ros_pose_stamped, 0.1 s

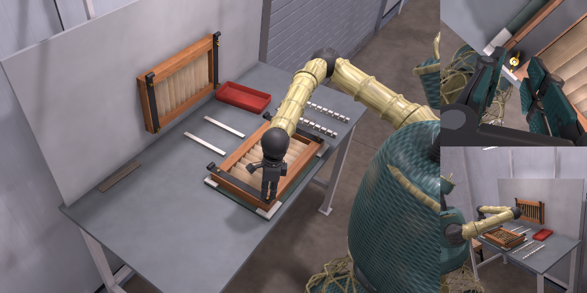R 428 205 103, 1 -1 -100, 66 -75 2, 30. Base. Camera -107 896 1127, 55 -48 -69, -66 -75 0
pose: {position: {x: 0.4277, y: 0.2052, z: 0.1027}, orientation: {x: 0.935, y: 0.354, z: 0.003, w: 0.008}}
gripper: {position: 0.0301}
base: {forward: 0.0000, left: 0.0000, turn_left: 0.000}

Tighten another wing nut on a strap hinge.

pose: {position: {x: 0.4279, y: 0.2051, z: 0.1027}, orientation: {x: 0.936, y: 0.353, z: 0.002, w: 0.008}}
